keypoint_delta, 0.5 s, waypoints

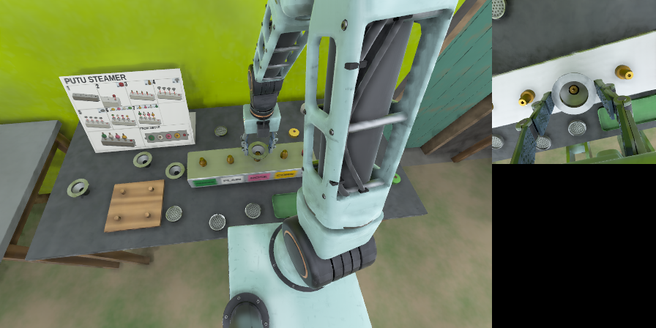R 43 580 393, 0 100 0, 99 0 11, 72. Base. Head -4 60. Camera 1530, 0 87 50, 100 0 0

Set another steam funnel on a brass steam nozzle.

R500486500490499499508499501
